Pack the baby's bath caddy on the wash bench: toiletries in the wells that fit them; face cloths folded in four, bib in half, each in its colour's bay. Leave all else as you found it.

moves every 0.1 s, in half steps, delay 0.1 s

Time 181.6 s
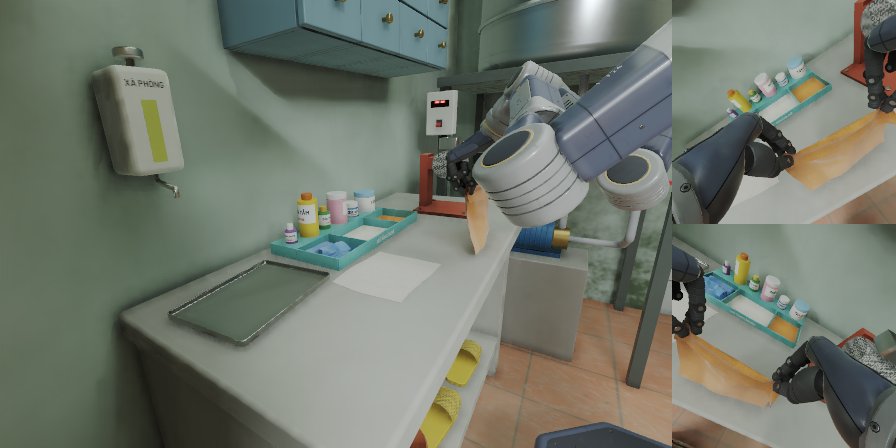C517 R599539465489598486419499559000t516536626i524547625m507547626r490543556l478542551e636532396 L574539432509599514576502436000t514461625i525450626m506449625r489457556l478458551e556518342

R473532519 L473532519
R473534519 L474536520t502487496
R470538522i498495498m499495497 L472540523
R468542525 L468544528e500502500
R468546528t500515495 L468544528t502485495i497508497m499505497e500500503
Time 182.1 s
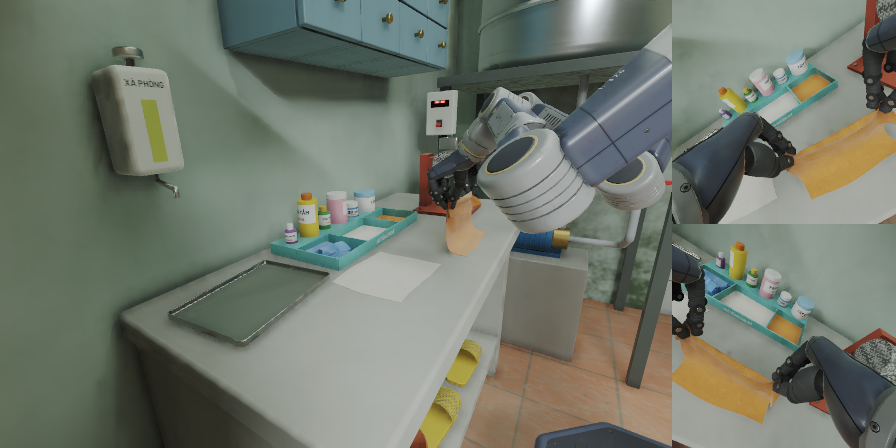C517 R589550472489598486419499559000t516536626i524547625m507547626r490543556l478542551e635532398 L564551439510599514576501436000t515461625i525450626m507449625r489457556l478458551e557519341

R468546528t501517495i497494498m499494497 L470542525t502483494i496509497m499506497e505502504
R471546527t501519494m499493496 L470542522t502481493i496510496m499507496e503502505
R473544524t501520493i497492497m499492496 L469542523t502479492m499508496e503502508
R474538520t501522492i497490496m498491495 L473536522t503477491i496511495m499509495e504500511
R478532516t501524491m498490494 L480530517e502500510
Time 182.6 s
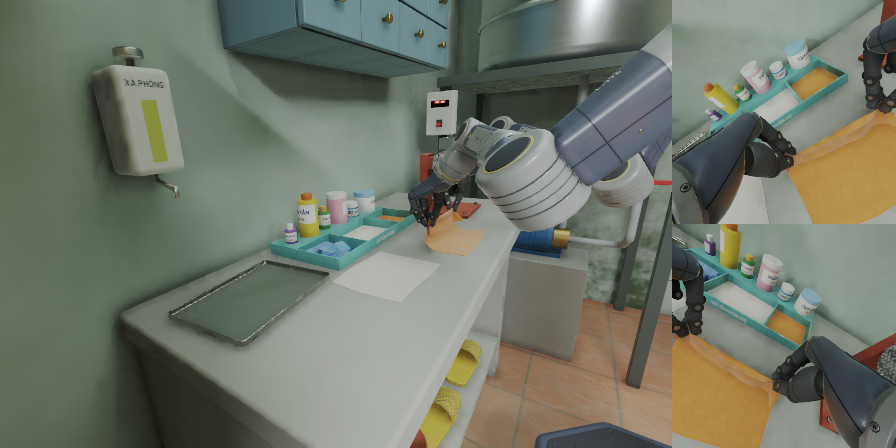C517 R580563479489598486419499559000t516537626i525547625m506548626r490543556l478542551e633531402 L556563446510599514576501436000t514461625i524451625m506449625r489457556l478458551e558519344

R491518508 L488516508
Rt501520492i496492496m502494496 Lt502483494i498509496m500506497
Rt500514495i497495498m503497498 Lt502488496i498507497m500504498
Rt500512496m502497499
R501500498
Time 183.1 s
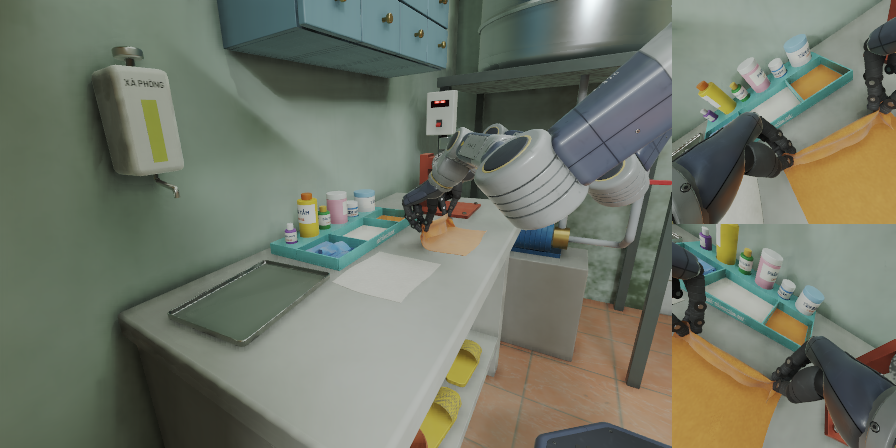C517 R579565480489598487419499559000t517537625i525548625m507546625r490543556l478542551e633531403 L554565447509599514577502436000t514461625i524450625m506449625r489457556l478458551e558519344

Li498507498
R503498497 L505498497
R516490490 L522492487
R529484483 L540486476
R538484478e520508483 L550484470
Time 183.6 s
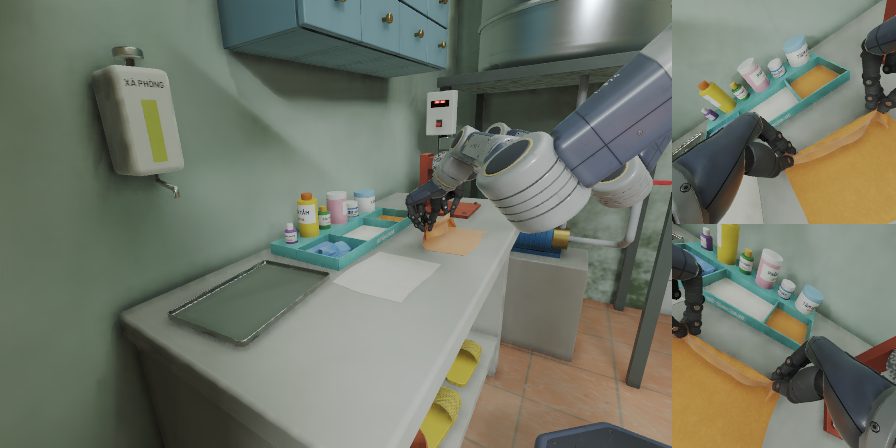C517 R582564479488598487419499559000t517537626i525548625m506546625r490543556l478542551e635533401 L558563445509599514576502436000t514461625i525450626m506449625r489457556l478458551e559521343

R544488477 L555488468
R542496476 L550496470e510514482
R541502475 L546502471500500500500e509514484
R542504476 L546504471e515516483
R542504476 L545508470e517518483
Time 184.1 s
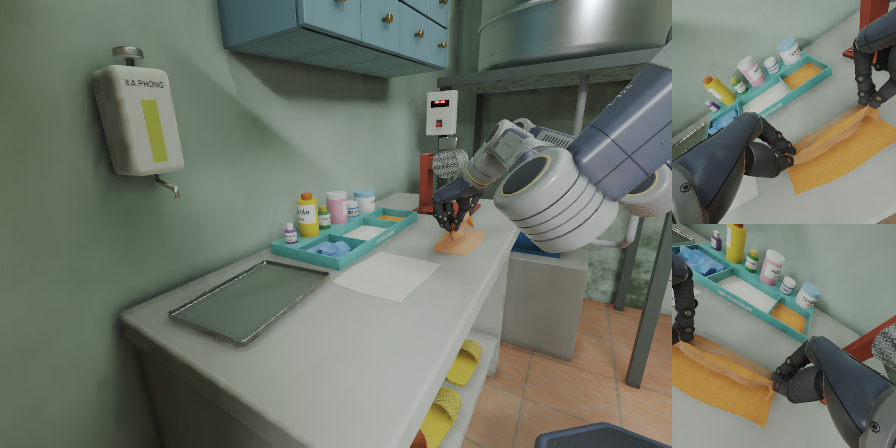C517 R594563472488598487419498559000t517537626i525548625m506546625r490543556l478542551e646537396 L572563437509598515577502436000t514461625i525450626m506449625r489457556l478458551e563525338

R535510478 L539514473e516516482
R524518481 L528520480e513514485
R508524491 L512524489
R496528499 L497528497
R489528504 L487526502
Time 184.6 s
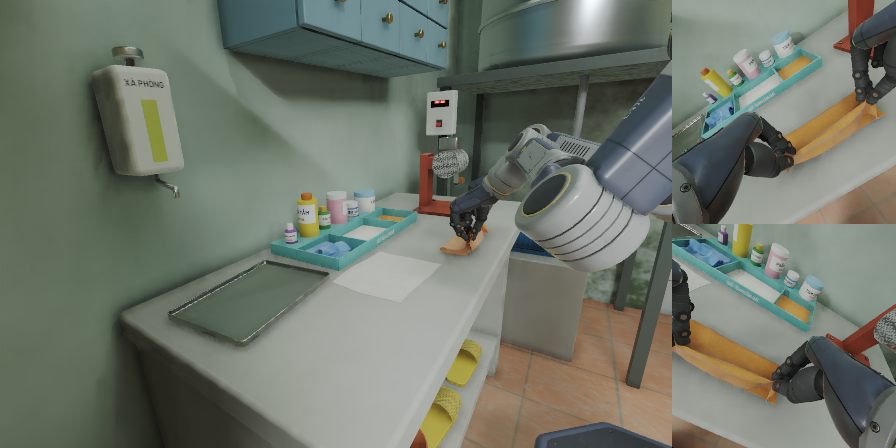C517 R598568469488598487419499559000t517537626i525548625m506546625r490543556l478542551e654539393 L577569432509598515577502436000t514461625i525450626m506449625r489457556l478458551e567529334

R486524504 L486522504
R489520504 L489520504
R492518503 L490520502
R493514502 L493518502
R497514500 L494514500
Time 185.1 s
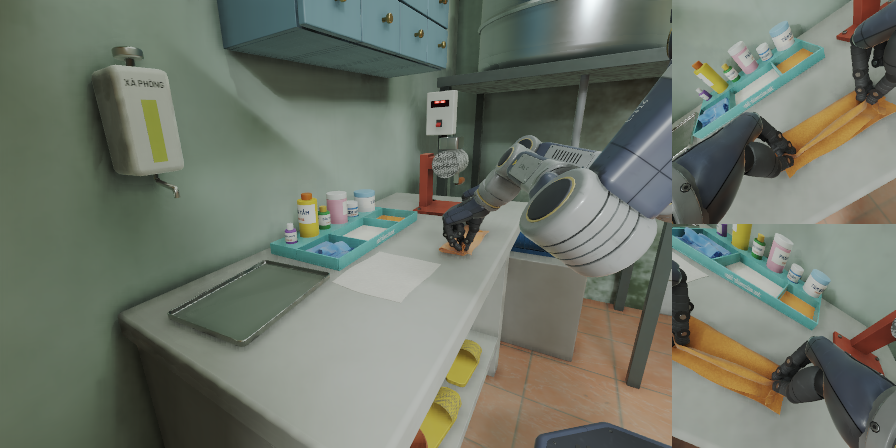C517 R595574470489598486419499559000t517537626i525548625m506546625r490543556l478542551e654539394 L574574434509599514577502436000t514461625i525450626m506449625r489457556l478458551e567530333

R500508500 L497510497t502487496i497507497
Rt499514496m499496498 Lt502485495i497508497m500506497
Rt500516494i497494497m499495497 L498510499t502483494i497509497
Rt500518494i497493497 Lt502481493i496510496m500507496
Rt500520493i497492497m499494496 Lt502479492i496510496m499508496
R500506500 L497510500
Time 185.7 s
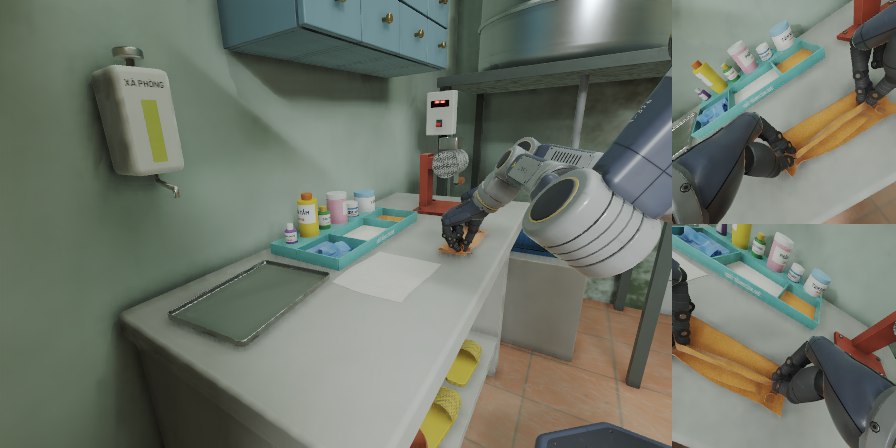C517 R595574470488598487419498559000t516537625i525547625m506546625r490543556l478542551e654539394 L574574434510598515576502436000t515461625i525450626m507449625r489457556l478458551e568530333

R496508505t500513495i498500499m500501498r500499502l500499501 L490510505t502489496i499502499m499500499r500501502l500501501
R492510509t499497498i500511501m501515501r500499504l501499503 L482508508t501508499i500485502m500485501r501502506l501502505e491492508
R489510512t499487499i499522501m501519500r500498508l501498507 L478508513t501521499i500477500m500476500r501502509l501503506e488490508
R488508511t498483500i500517499m501523501l501498506 L481508513t500526500i499477500m500476501r500501507l501502506e491492508
Rt498483501i499515499m500520501r500499505 L489506506t499525500i499484498m500478500r500500504
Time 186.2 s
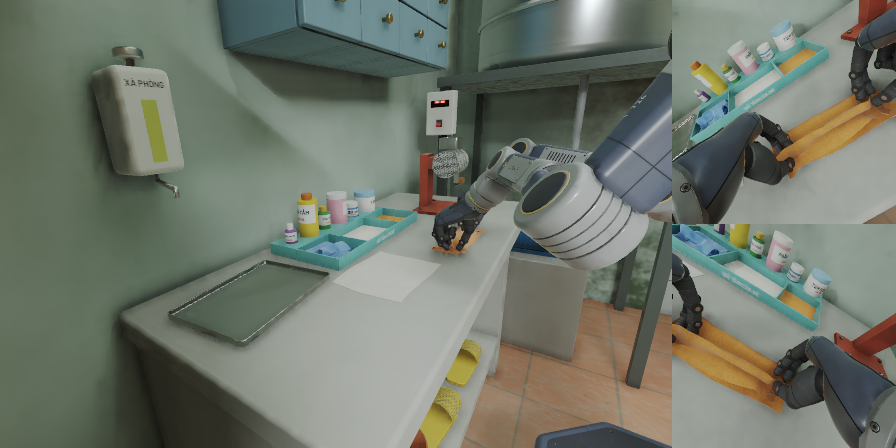C517 R592575472489598487419499559013t517533623i524562626m506560624r490541562l479540556e651539396 L570575436509598515577502436020t516469623i525434626m506434624r490460563l478461556e566528334

R500506500t497485501i499510500m500517501l500500502 L499504502t499520499i499493499m500484500r500500502
R501496498t497487501i500510501m500512501 L501494498t499515499m500489500l500500502
R501484498t498489500m500507501r500500501l500500501 L500482497t499508500l500500501
R501472498t499500500i500501500m500503500 L501470498t500489501i500504500m500503501
R501466496t501518498i500494499m500494499r500500499l500500499 L503466497t502469497i499512499m500514499r500500497l501499498
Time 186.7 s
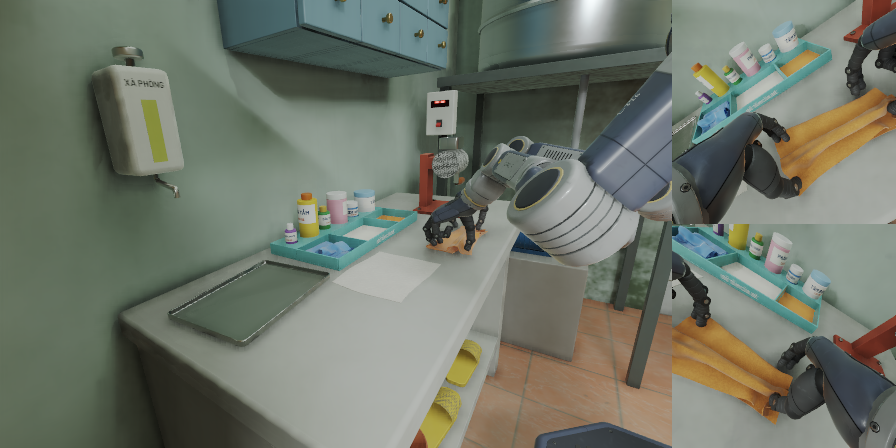C517 R592573472489598486419499559046t514516624i524574625m506580625r490540566l479539559e650539396 L569573436509599514577502436059t515493623i524423625m506415624r490460566l478461559e565527335

R501478496t501505500i500497500m500497500r499500500l501500500 L503476497t500498501i500499500m500502501r499500500l501500500
R501492498t501501501m500496501r500500501 Lt500501500i500501500m500501500r500500501l500500501
Rm500497501r500500501l500500501 Lt499510502i501493501m500499501
Rm500496500
Rt500508498i500496499m500496499r500500499l500500499 L500498497t500502500i500496500
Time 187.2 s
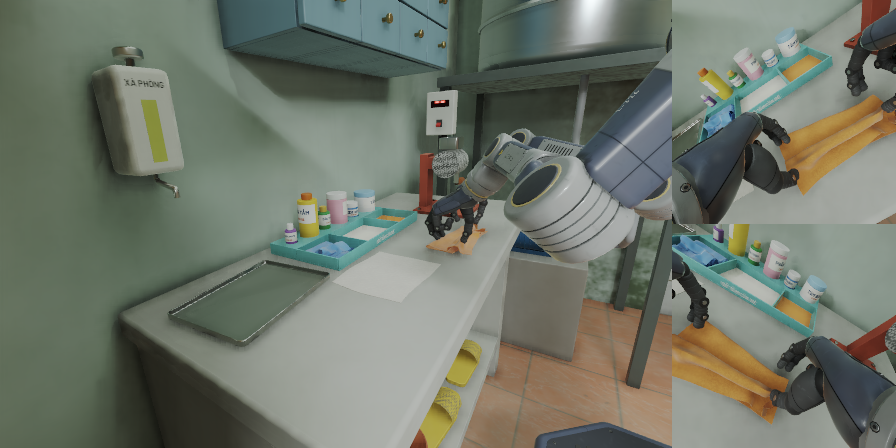C517 R592569472489598487419499559035t515523625i524571625m506573625r490540566l479539560e648538396 L569569436509599514577502436045t515483625i524424626m506422625r490460566l478461560e564526335

R501498493504502495500t500504500i500497500m500497500r500500499l501500500 L495486482
R502496486507504492500t500503500i500496500m500496500r500501500 L488474463
R500494479508504491500m500496501r500500501 L481466449e491494452
R500496476512504489500t500504499i500499500m500498500e511498475 L478462443e488490447
R499504477511502491500t502519494i499492498m500492497r500500498l500500498e515498476 L476460442e491490447
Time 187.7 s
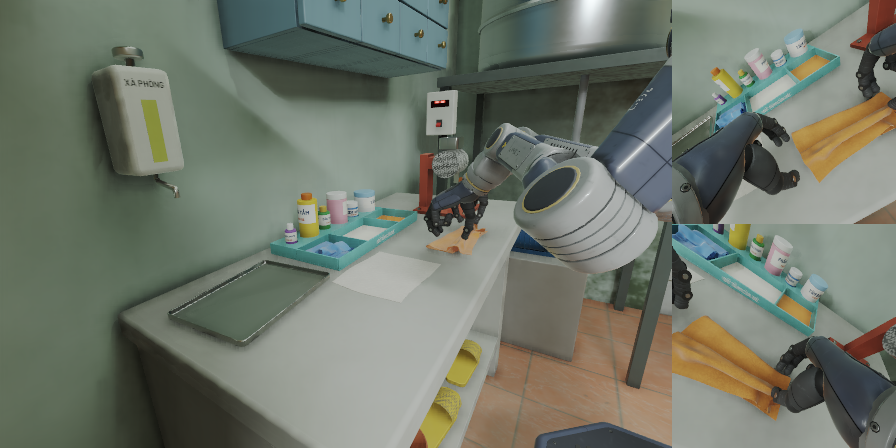C517 R592568468495600494421500561024t515528624i524567625m506568625r490540567l479539560e651538392 L565561426509598515577503436046t515484624i524423625m506422625r490460566l478461560e562526325

R497512482508502494500t500499500i500501500m500499500r500500499l499500500e519502485 L478462443e495490448
R498518487508500494500t500505499i500497500m500496499r500500498l500500499 L481466452e496488454
R496522489507500495500t499490503i501503502m500502502r500500501l500500501 L485474460e498490463
R497522495i500502501 L491486476
R501520498 L498494493
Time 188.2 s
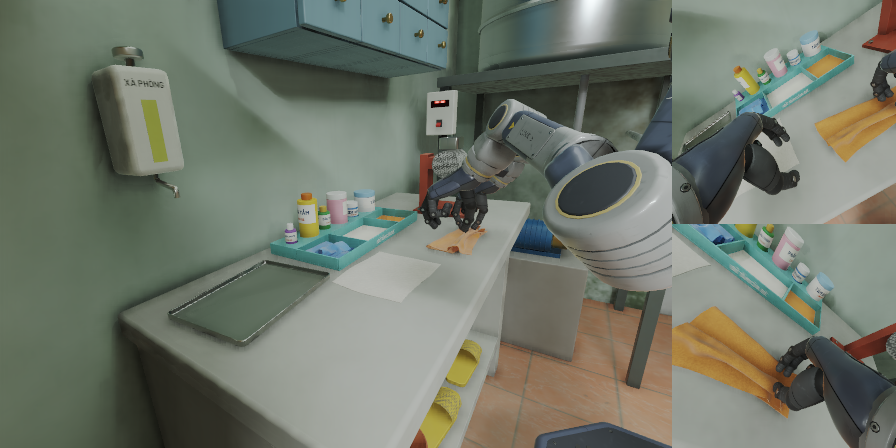C517 R591573465500600500422500562018t515532624i524565626m506565625r490540565l479539559e656538389 L560554414509598515577502436046t515484624i524423625m506422625r490460566l478461560e562523315

R501516498m500501500
R501512498
R503512500t500498500
hold
hold
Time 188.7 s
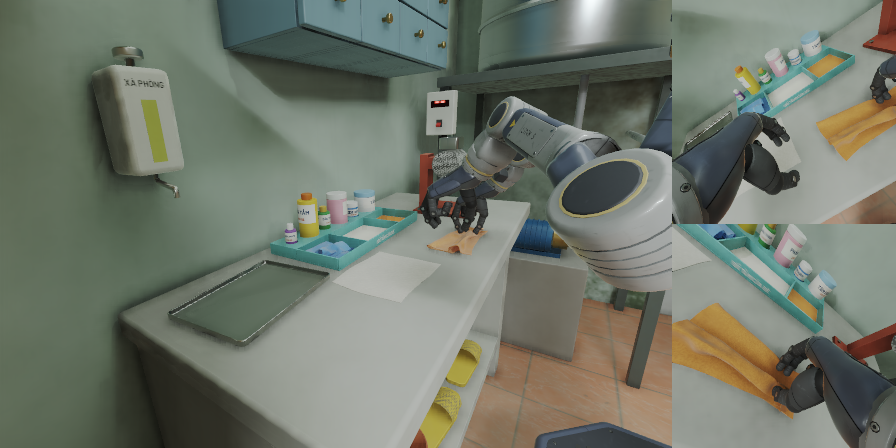C517 R591575465500600500422500562023t514528624i523567626m506566625r490540566l479539560e657539389 L560553414509598515577502436046t515484624i524423625m506422625r490460566l478461560e562523314

hold
Rt501498501
hold
L502500501
Rt501497501
Ri501500500
Rt501497502
Rt501496502
hold
R503508500t502487501i500508500m500509500 Lt500497500i500501500m500501500
R503504500t502484500i499509500 Lt500490499i500505500m500505499r500500498l501500498
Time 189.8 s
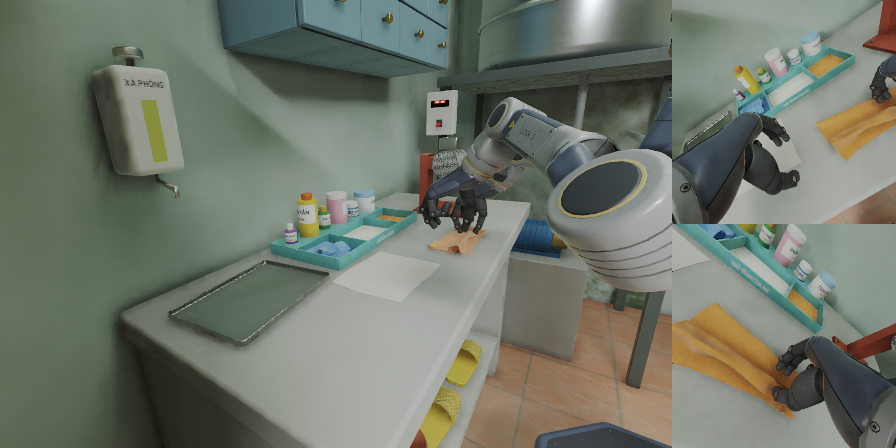C517 R591575465500600500422500562026t515528625i524568626m506568625r490540566l479539560e656539389 L559554414509598515577502436046t515484624i524423625m506423625r490460566l478461560e562523314

R503496500t501483500 L508506512502500501500t500496500i500502500m500502500r499500500l501500500
R503482500t501487499 L518518531505500504500t501490499i500505500m500506499r500500498l500500498
R503472500t500493499i500501500 L530528548508500507500t500504500i500499500m500499500r500500501l500500501
R506468500497498503500t499504500 L538536557512500508500e517520541
R514476505492498509500t499507500 L538540563512500508500
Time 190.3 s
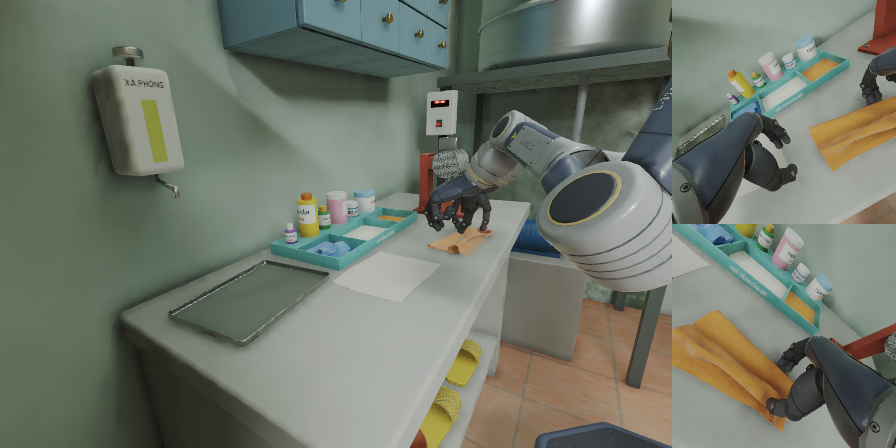C517 R591569465499600499421500562049t516511624i523575626m506575625r490540566l479539560e655538389 L565560424506598520576509436038t515479624i524426625m506426625r490460566l479461559e564527321

R526490510483496517500t499507500 L538542563511500509500t500503501
R532502512479494518500 L535540554509500508500
R526508510484496515500 L527538539509500505500
R514514505491498511500t500501500 L516534522
R506516500 L506528505e506504502
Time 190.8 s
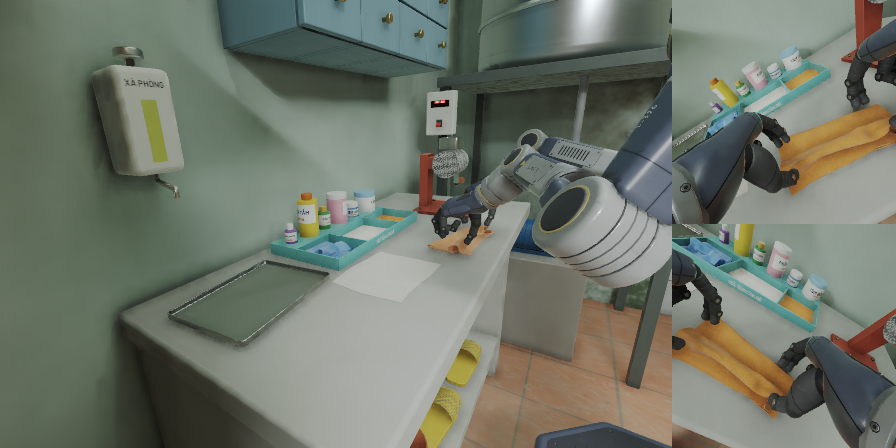C517 R596570467487598485419498559043t515517624i524575626m506575625r490540566l479539560e657540393 L572570437500596527575517437042t515482625i524425625m506425625r490460566l479461560e570531330

R503516500 L501522498502500501500e501500498
R501514498 L497516497
R503510497 L498510499
L500510497
hold
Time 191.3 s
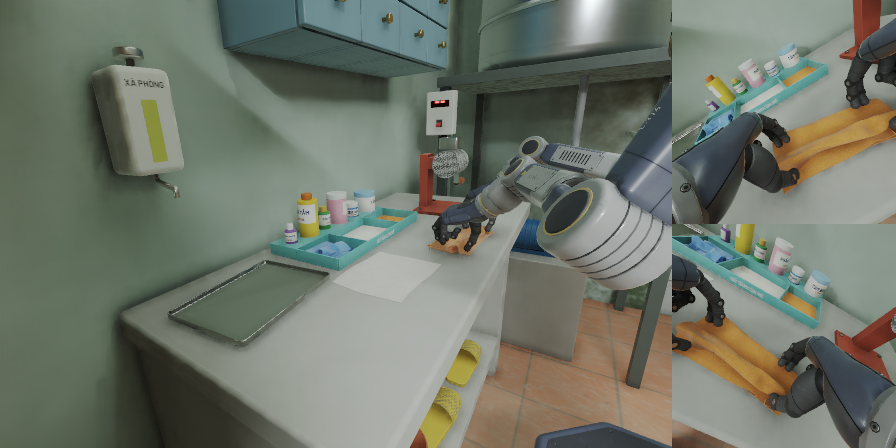C517 R597573467486598484419498559042t515518624i524575626m506575625r490540566l479539560e658540393 L572574437500596528575518437041t516481624i524425625m506425625r490460566l479461560e571532330

Lt499501500
R500500500 Lt498501500
Rt500505500i500495500m500495500 Lt499495500i500505500m500504500
R503500497 L501508498t499496500
R504500498i500494500m500495500 Lt499496500i500505500m500504500
R504500498t500504500i500494500m500495500 L503506497t499497500i500505500m500504500
R505502497t500504500i500494500m500495500 L504506495t499497500i500505500m500504500
